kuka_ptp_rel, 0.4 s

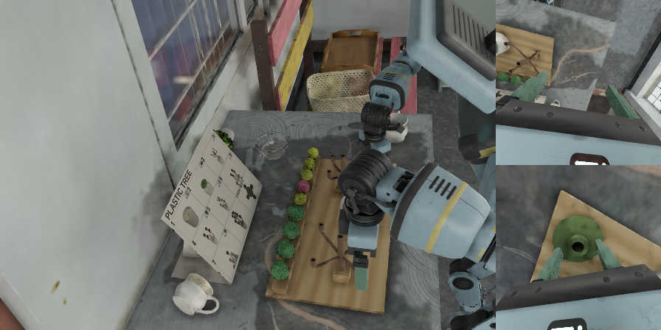R joints 105 54 -101 122 -107 77 -150, 402 -235 52, 0 0 -100, -64 77 0, 62. L joints 29 117 17 107 122 -100 24, 369 448 408, 0 0 -100, 0 100 0, 110. Torso joints 407. Base. Camera 315 1057 1164, 30 -71 -63, -95 -27 -14

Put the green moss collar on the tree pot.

R: PTP_REL {A1 -1.33, A2 -0.39, A3 -0.58, A4 -0.92, A5 -1.44, A6 -1.12, A7 -0.05}
